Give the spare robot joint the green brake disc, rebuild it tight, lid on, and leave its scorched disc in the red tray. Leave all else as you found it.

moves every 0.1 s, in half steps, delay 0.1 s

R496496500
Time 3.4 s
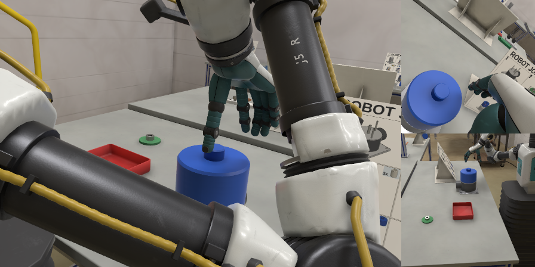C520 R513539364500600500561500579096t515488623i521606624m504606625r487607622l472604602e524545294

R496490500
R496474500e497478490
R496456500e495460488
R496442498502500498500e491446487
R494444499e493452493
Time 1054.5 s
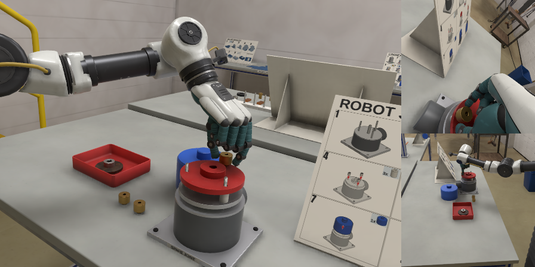C520 R516558388500600500579500439017t515524624i515570625m506543571r490540562l478540556e419521377

R496496498500448500500m500500502r500500502
R496496498500432500500r500500502
R496496498500418500500m500500501r500500502l500500502
R496496498500408500500r500500502
R496496498500402500500
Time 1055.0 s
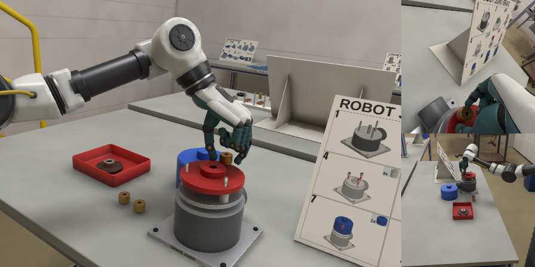C520 R516559388499600500599501488018t515524624i515570625m506543574r490540565l478540559e419533366

R496494498502412500500l501499501
R496494500502444500500
hold
hold
hold
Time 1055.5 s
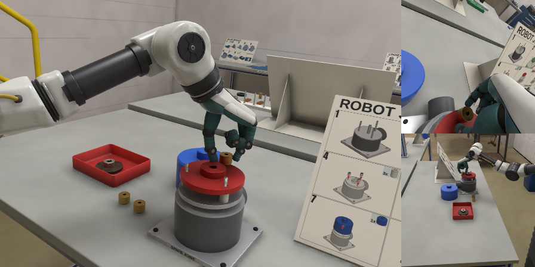C520 R516558388500600499593501537018t515524624i515570625m506543574r490540566l479539560e421533354

Rt500502500i500499500
Rt500504500i500496500
hold
Rt500504500i500496500
Rt500503500i500496500
Rt500501500i500498500
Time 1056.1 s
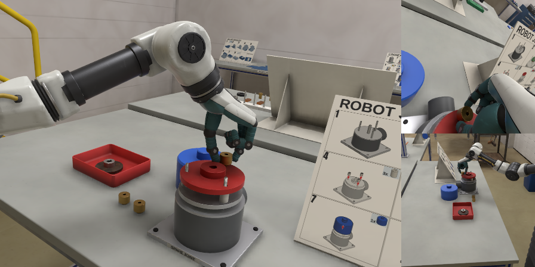C520 R516559388499600500593501536012t515528624i515566625m506543574r490540566l479539560e421533354

Rt500506498i501494498m500500498r500500498l500500498
Rt501511497i502489497m500500497r500500497
Rt501512496i502487496m500500497l501500497
Rm500500497r500500497
Rt500507498i500493498m500500497r500500497l501501497
Rt500504499i500495499m500500497
Rm500500497r500500497l500500498
R496496498500526500500m500500497r500501498l500500498
R496496498500564500500m500501498r500501498
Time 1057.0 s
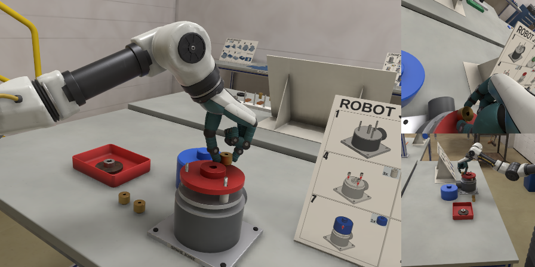C520 R516559388499600500593501536010t515529624i515565625m507543568r490540560l479540555e421533354

R496496500500592500500
R494494503500598500500t501506499i500494498m500501499r500501499l500501499
R494494501500590498500t502507499i501493498m500501498r500501499
R496494498498578498500t502508499i501491498r500501498l500501499
R496494498498570500500t502509498i501489497l500501499
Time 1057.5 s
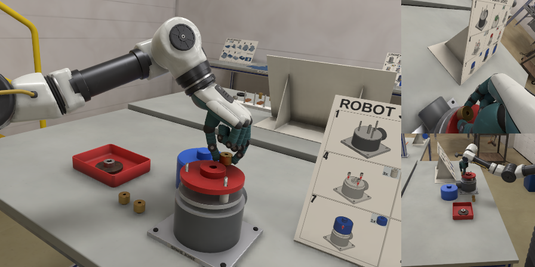C520 R516559388499600501595501470009t514531623i515565625m507545565r490541558l479540553e418532368

R496494498498550500500t502511497i501488497m500500499r499501498l500501499
R494494499498524500500l500501499
Rt502513496i502487496
Rr500501499
R496496498500500498500
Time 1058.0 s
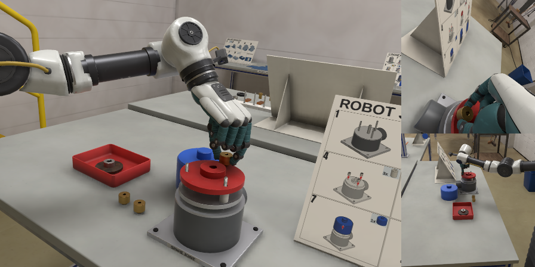C520 R516559388499600500579501439009t515531624i515564625m507545563r490542556l478542551e419520377

hold
hold
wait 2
R494494499
hold
R494494499
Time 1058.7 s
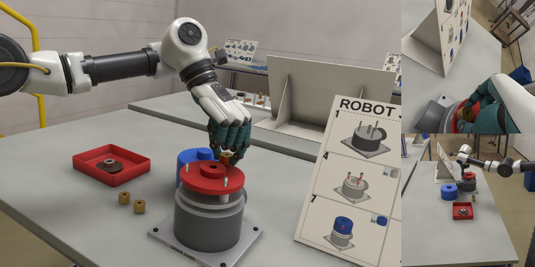C520 R516559388500600500579500439009t515531624i515564625m507545563r490543556l478542551e419521377

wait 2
Rt502509498i502491498
Rt500503499i500497499
Rt500499500i500501500
Rt500497500i500503500
Rt500496500i500503500
hold
Rt500497500m500499503r500499502l500499501
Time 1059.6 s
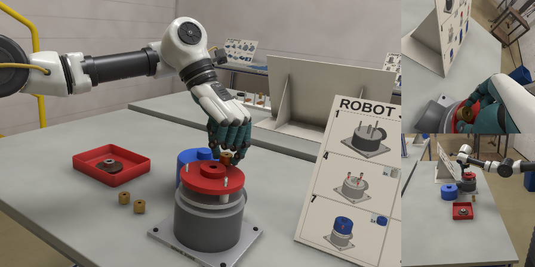C520 R516558388500600500579500439013t515528624i515567625m507545563r490543556l478542551e419521377

Rt500497500i500501500m500499506r500497503l501498505
Ri500501500r500498506l500499503
Ri500501500m500500506r500499504l501498504
R494496499500494500500i500501500m500500502l501498503
R496496498500472500500m500500502r500500502
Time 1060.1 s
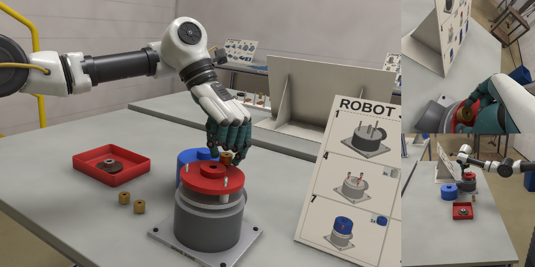C520 R516558388500600500579500439017t515524624i515569625m507544569r490540561l478540555e419521377

R496496498500450500500m499500502r500500502l500500502
R496494498500434500500r500500502
R496494498500420500500m500500502r500500502l500500501
R496494498502408500500m500500502r500500502l500500501
R496496498502402500500r500500502l500500501
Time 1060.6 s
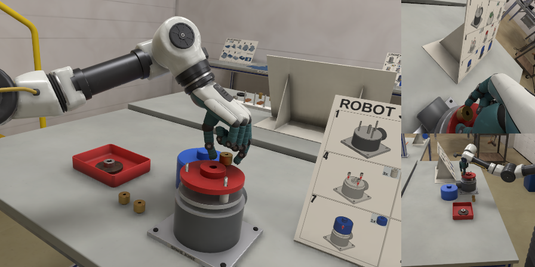C520 R516558388499600500597500478018t515524624i515570625m506543572r490540564l479539558e418533366

R496494498502408500500
R496494500502442500500
R496494500502476500500
hold
hold
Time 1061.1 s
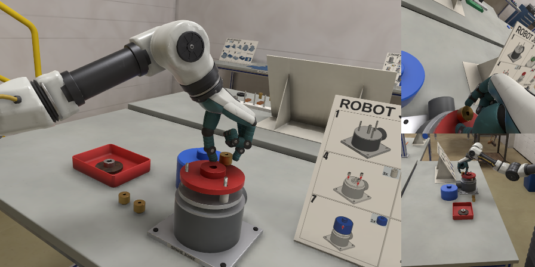C520 R515558388500600500593500536018t515524624i515570625m506543574r490540566l478539559e421534354

hold
R498496498t500503500i500496500
hold
Rt500503500i500496500
Rt500503500i500496500
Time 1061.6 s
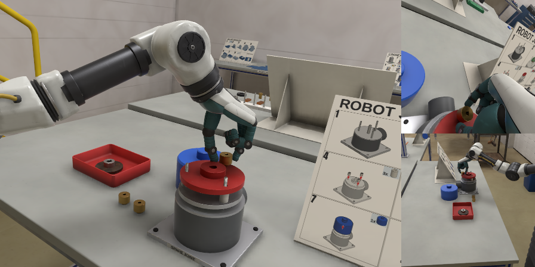C520 R516558388499600500593500536015t515526624i515568625m506543574r490540566l478539559e421533353

Ri500496500
Rt500503501i499500500
Rt500501500i500497499
Rt500504499i501492498m500500498r500500498l500501499
Ri501493498m500500497r500500497l501500497
Rt500505499i501492499m500500497l501501497
Rt500505499i501492498m500500497r500500497
Rm500500497r500500497l500500498
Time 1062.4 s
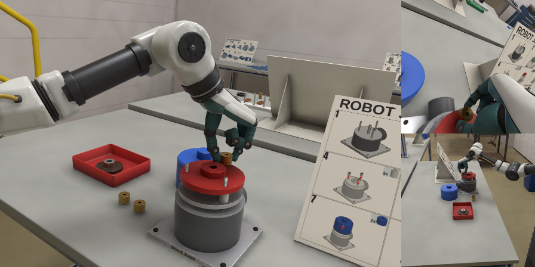C520 R516558388499600500593500536010t515530624i515565625m506544571r490540563l479539557e421533353

Rm500500497l500500498
Rt500507498i501491497m500500497r500500497l500500498
R494496501500524500500t501508498i502489497m500500497l500501498
R496496498500562500500t501509497i502488497m500500497r500501497l500501498
R496496500500590500500t501507498i502489497m500500497l500501498
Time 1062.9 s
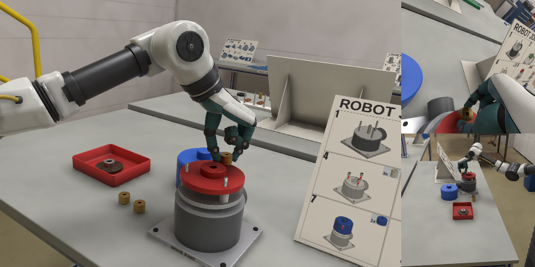C520 R516558388499600500596501526009t515531624i515565625m506544566r490540559l479540553e420534354

R496496498498598500500t501509498i501488497r500501498l500501498
R494496499498592500500t502510497i502487496m500501498
R494496499498580500500t502512497i501486496r500501499l500501499
R496496498498570500500i502486496m500501499
R494496499498552498500t502511497r499501499
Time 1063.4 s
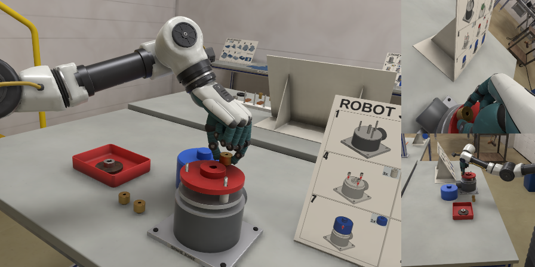C520 R516558388499600501589501454009t515531624i515564625m506545563r490542556l478542551e419529371

R494496499498528498500
R494496499
R494496499500502500500
Rt502507498i501491497r500501500
Rt501504499i500495499
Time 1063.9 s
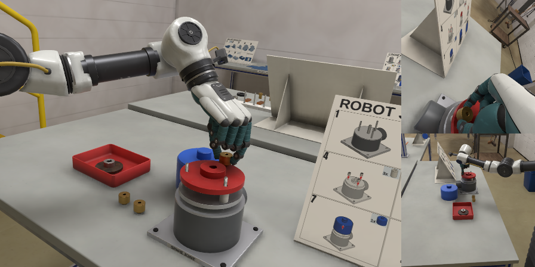C520 R516558388500600500579500439009t515531624i516564625m506545563r490542556l478542551e419521377

Rt501503499i500496499m500500501
Rt500501500i500498500m500500501r500499500
Rt500499500i501500500m500500499
Rt500497500i501502500m500500499
Rt500496500i500504500
hold
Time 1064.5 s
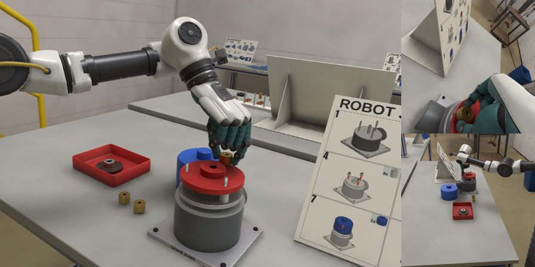C520 R516558388500600500579500439013t515528624i516567626m506545562r490542556l478542551e419521377

Rt500497500m500500502r500500501l500500501
Rm500499506r500500503l500498504
Rm500498507r500499504l500499503
Rt500499501m500499507r500499507l501498505
R496494498500496500500m500500506r500499505l500500503
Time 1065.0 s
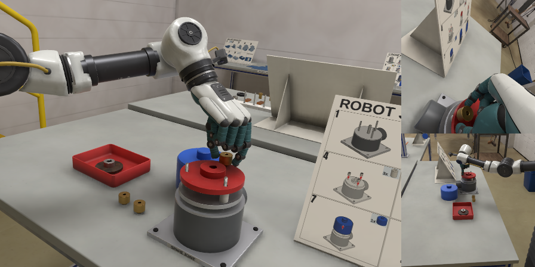C520 R516559388500600500579500439017t515525624i516569626m506543569r490541560l478541554e419521377

R496494498500476500500m500500502r500499505l500500503
R496496498500452500500t500499500m500500502r500500502l500500502
R494496497500436500500m500500502r500500502
R496494496502424500500l501499502
R496494498502410500500i499500500
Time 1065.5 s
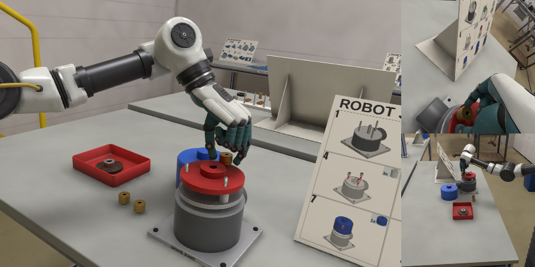C520 R516558388499600500595501468018t515523625i516570626m506543573r490540566l478540558e418530370

R496494500502404500500
R496494500500404500500
R496494500502434500500
R496496500502470500500
R496496500
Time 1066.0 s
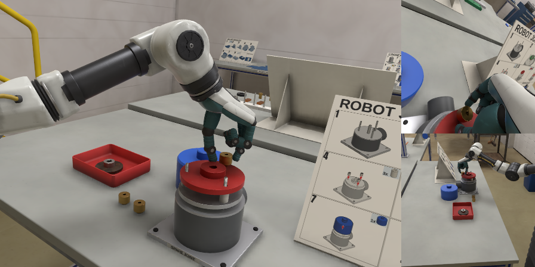C520 R515558388499600500594501535018t515523625i515570626m507543574r490540566l479539559e420534354

hold
hold
Rt500506500i500493500
hold
hold
Rt500502499i501495498
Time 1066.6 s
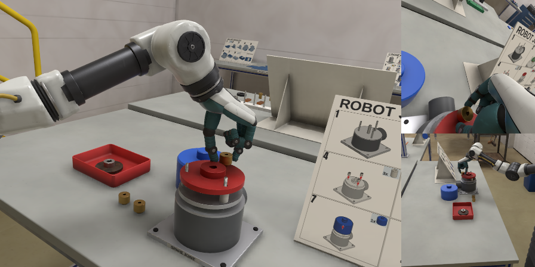C520 R516558388499600500593501536013t515527625i515567626m507543574r490540566l479539559e421533354

Rt500502500i501497499
Ri501496499
Rt500503500i501494499
Rt500508498i501488497m500500498r500500498l500500498
R496496498500518500500t501513496i502483495m500500497r500500497
R496496498500554500500m500500497l501500497
R496496498500584500500m500500497r500500497
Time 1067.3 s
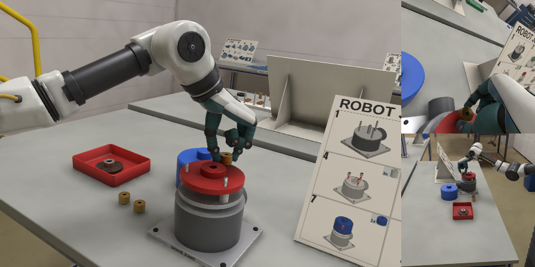C520 R516558388499600500594501533009t515531624i515565626m507543573r490540564l479539558e420534354

R496496498500596500500m500500497r500500497l501501498
R494494499498594500500m500500497l501501498
R494494499498582498500m500500497r500500497l500500498
R496496498498570498500m500500497l500500498
R494494499498556500500
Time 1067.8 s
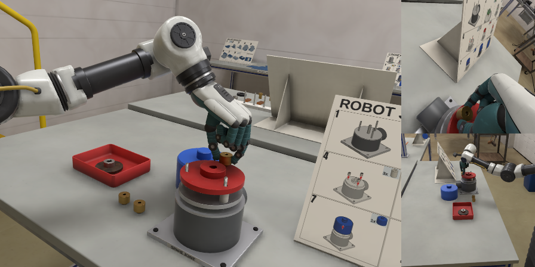C520 R516558388499600501592501461008t515531624i515564625m507544568r490540561l479540555e418530370

R494494499498534500500t502513496i502486496m500500497r500501497l500501498
hold
hold
Rm500501498r500501499l500501499
hold
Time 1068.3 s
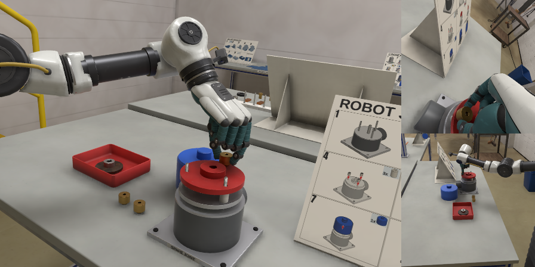C520 R516558388500600500579500439009t515530624i515564625m507544564r490541557l478541552e419521377

Rt501507498i501492498m500500499
Rt500501500i500499500m500499501l500499500
Rt500498500i500502500r500499500l500499501
Rt500496500i500504500
Rt500495500i500505500m500500502r500499502l500500502
Rm500500506l501498503
Rr500499506l501499505
Rm499500506r500500504
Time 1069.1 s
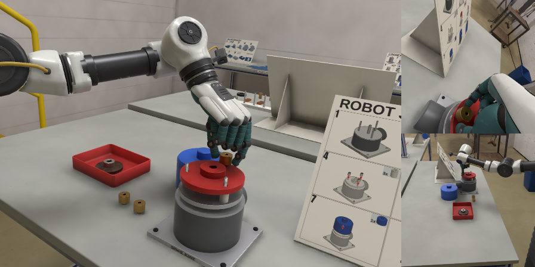C520 R516558388500600500579500439017t514525624i515570626m507543568r490540559l478539554e419521377

Rm499500505r500500503l500500503
Rm500500502r500500502l500500502
R494496499502492500500t501499500m500500502r500500502l500500502
R496496498502468500500r500500502
R496496498500446500500r500500502
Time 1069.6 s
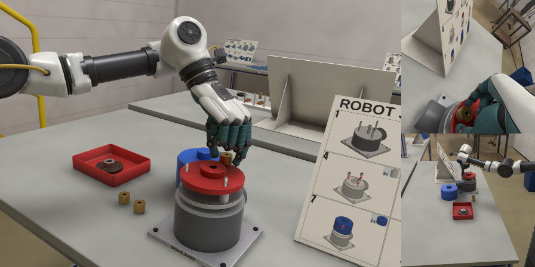C520 R516558388500600501581501442018t515524624i515571626m506543573r490540564l479539559e419522377

R496496498500430500500m500501501
R496494498500418500500
R496494498500406500500
R496494500502400500500
R496494500502414500500
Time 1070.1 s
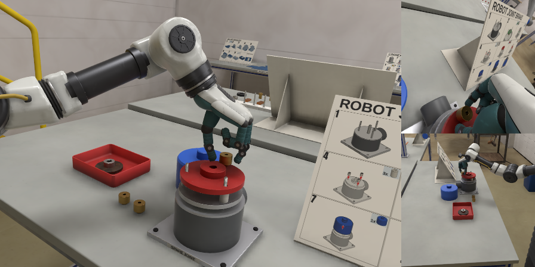C520 R516558388499600499600501506019t515523624i515571626m506544574r490540566l479539559e419534361

R496494500502450498500
hold
R496496500502498500500
hold
hold
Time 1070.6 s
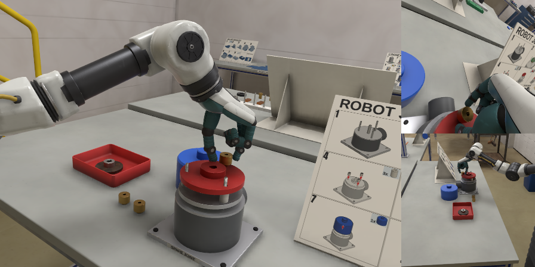C520 R516558389500600500593500536019t515523624i515571626m506544574r490540566l479539559e420534353

Rt500503500i500494499
Rt500504500i500493499
hold
Rt500504500i500499500
Rt499504500i500501500
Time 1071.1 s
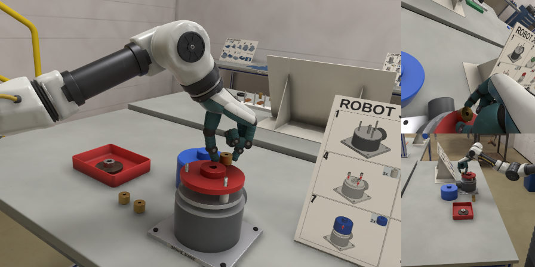C520 R516558388500600500593500536013t516527624i515566625m506544574r490540566l479539559e421534353

Rt500502499i501496499
Rt500506498i501490498m500500497r500501498l500500498
Rr500500497
Rm500500497l501500497
Rm500500497r500500497
Rm500500497r500500497l501501498
Rt501507499i502491498m500500497l500500498
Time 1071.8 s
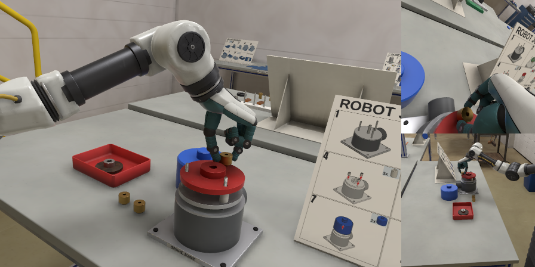C520 R516558389500600500593500536010t515529624i515565625m507544570r490540562l479539556e421534353

R496496498500502500500t501508498i502490497m500500497r500500497l500500498
R496496498500530500500t501509498i502488497m500500497l500500498
R496496498500568500500m500500497r500501497l500501498
R494496501500592500500t501511497i501487496m500500497l500501498
R494496501498600500500i501486496
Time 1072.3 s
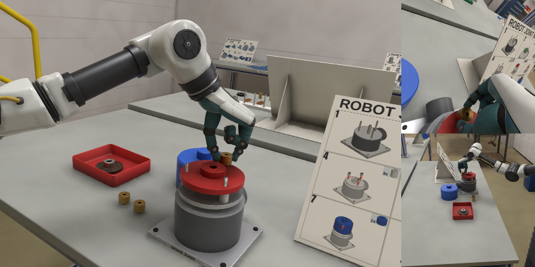C520 R516558388500600501599500516009t515530624i516565625m507544566r491540558l479540553e420535357

R494496499498590500500m500501498r499501499l500501499
R494496499498576500500l500501499
R494496497500566500500r499501499
R494496499500548500500
hold
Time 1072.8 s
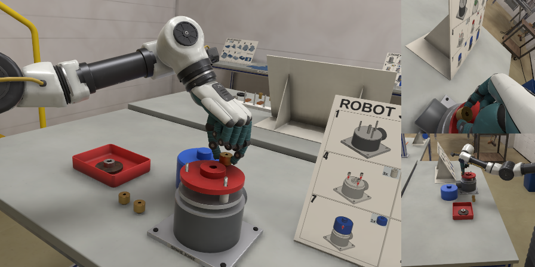C520 R516558388500600501585501447009t515530624i515564625m507545563r490542557l478542551e419525374

R494496499498506500500
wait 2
Rt501507498i501492497r500501500
Rt500502500i500498500r500501500
Rt500498500i500502500r500499500
Rt500496500i500503500r500499500
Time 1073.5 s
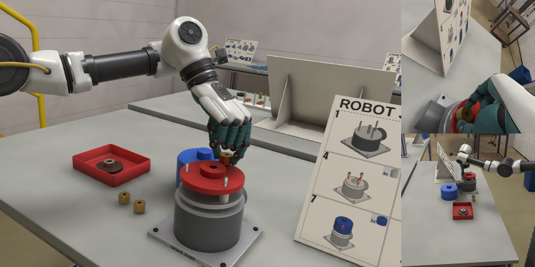C520 R516558388500600500579501439010t515530624i515565625m507545563r490542556l478542551e419521377

Rt500496500i500504500
hold
Rt500498500m500499503r500499502l500499501
Rt500498500m500499507l501497503
Rm500498507r500499506l500498505
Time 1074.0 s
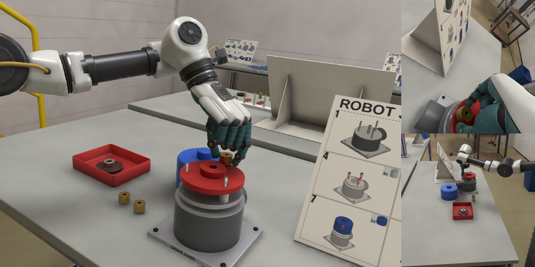C520 R516558388499600500579501439016t515526624i515569626m507544564r490541557l478541552e419521377

R496496498m500499507l500499503
R496498498500494500500m499500505l500500502
R496498498500472500500t500499501m500500502r500500502l500501503
R494496499500450500500m500501502r500500502
R494494499500436498500r500500502
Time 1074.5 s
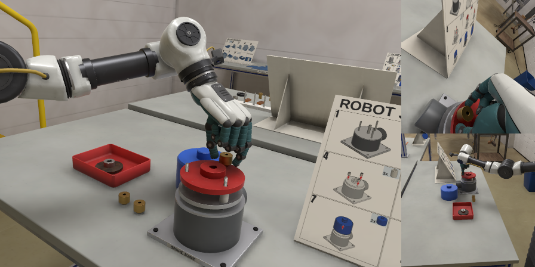C520 R516559388499600500586501448018t515524624i515570626m506543573r490540563l478540557e419523376

R496494498502424500500r500500502
R496496498502412500500r500500502l501499502
R496496498500402500500
R496496500500406500500l501499501
R498494500502438500500
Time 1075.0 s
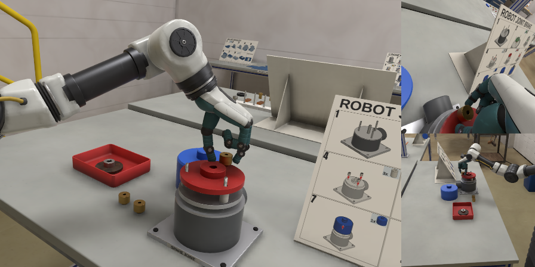C520 R516559388500600499598501518018t515524625i515570626m507544574r490540566l479539560e419535358

hold
hold
hold
Rt500506500i500494500
hold
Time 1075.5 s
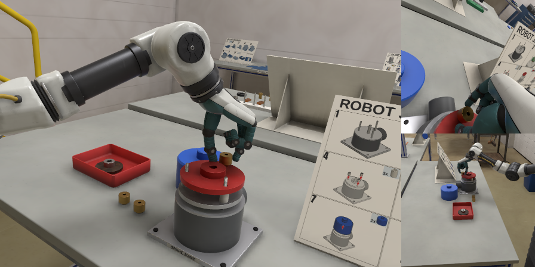C520 R516559389499600500593501536018t515524625i515570626m507544574r490540566l479539560e421534354

Rt500503500i500496500
Rt500504498i501495498r500500499l500500499
Rt500508497i501491497m500500497r500500497l500500497
Rt500506498i501494498
Rm500500497r500500497
Ri501494499m500500497r500500497l501500498
R496494498500520500500m500500497l501501498
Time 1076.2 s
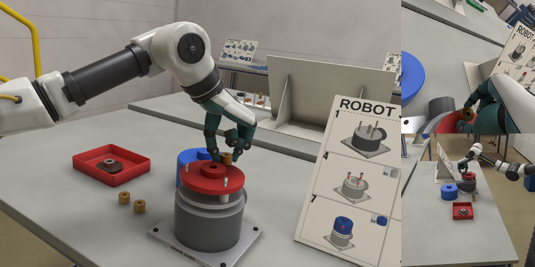C520 R516559389499600500593501536010t515530624i515566625m507544571r490540563l479539557e421534354

R496494500500556500500i501493498m500500497r500500497l500501498
R496494500500586500500m500500497l500500498
R496496500500598500500t501506499i501492498m500500497r500501498l500500498
R496496500498592498500t502507499i501492498m500500497r500501498l500501498
R496496500498578498500t503509498i501491498m500500497r500501498l500501498
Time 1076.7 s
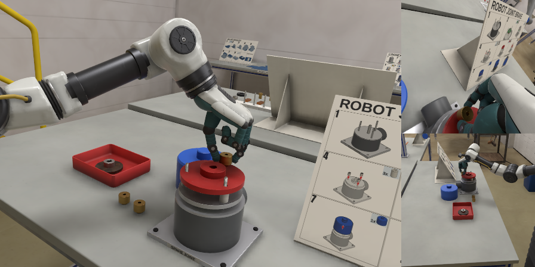C520 R516559388499600501599501488009t514530624i516564625m507544566r490540559l479540554e419534363

R496496500498568500500t503510497i501489497m500501498
R496496498500556500500t503512497i501487497m500501498r500501498l500501499
R496496500498532500500l500501499
Ri501488497
Rt502508498i501493498r499501499
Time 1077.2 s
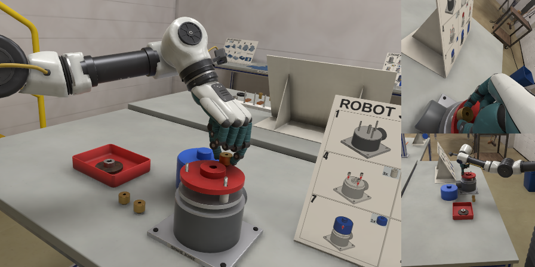C520 R517558388500600501579501439009t515531624i515564625m507545563r490541557l478541551e419520377

R494496499t503505499i501495499m500500501r499501500
Rl500500501
Rm500500502r500500501
Rt502504499r500500501
Rt500502499i500498499m500500501
